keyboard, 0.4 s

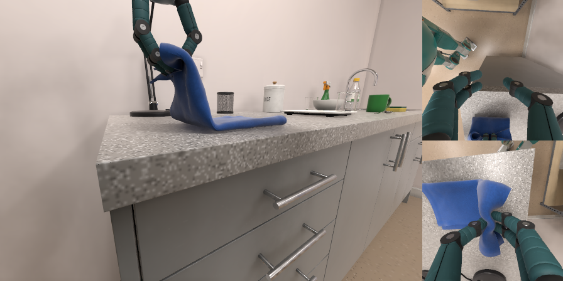R -65 -64 270, 6 100 4, -86 7 -50, 5, tips 0 -17 146, 12 5 147, -12 6 147. L -246 -86 159, 0 100 0, -52 0 86, 36, tips 0 27 145, 12 -26 146, -12 -26 147. Camera 950, 0 22 98, 100 0 0

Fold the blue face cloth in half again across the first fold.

R> d53 f24 w35 k1 q1 j2 x5
